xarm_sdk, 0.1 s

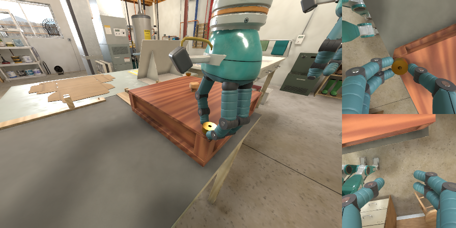R 250 -450 203, 0 0 -100, 7 -100 0, 50, tips 0 -34 146, 12 33 147, -12 33 147. L 298 -199 116, 0 0 -100, 97 -23 0, 22, tips 0 23 146, 12 -18 147, -12 -15 147. Base. Head -30 32. Camera 185 -45 250, 73 -42 -53, -50 -87 0
right.set_servo_cartesian([249.9, -450.2, 202.8, 179.8, 0.0, 3.7])
right.set_gripper_position(338)
right.move_thumb(0.0, -34.3, 145.9)
right.move_index(11.5, 33.0, 146.8)
right.move_middle(-11.5, 32.8, 146.7)
left.set_servo_cartesian([298.4, -199.2, 116.5, 180.0, -0.2, 76.7])
left.set_gripper_position(151)
left.move_thumb(0.0, 23.2, 146.0)
left.move_index(11.5, -17.7, 146.6)
left.move_middle(-11.5, -14.8, 147.0)
base.move(0.0, 0.0, 0.0)
head.move(-29.9, 32.0)

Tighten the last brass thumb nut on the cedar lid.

right.set_servo_cartesian([250.0, -450.3, 202.7, 179.9, 0.0, 3.7])
right.set_gripper_position(337)
right.move_index(11.5, 32.9, 146.8)
right.move_middle(-11.5, 33.1, 146.3)
left.set_servo_cartesian([298.7, -199.5, 116.6, 180.0, -0.2, 76.7])
left.set_gripper_position(36)
left.move_thumb(0.0, 16.2, 144.1)
left.move_index(11.5, -13.2, 145.6)
left.move_middle(-11.5, -10.3, 145.3)
head.move(-29.8, 32.1)
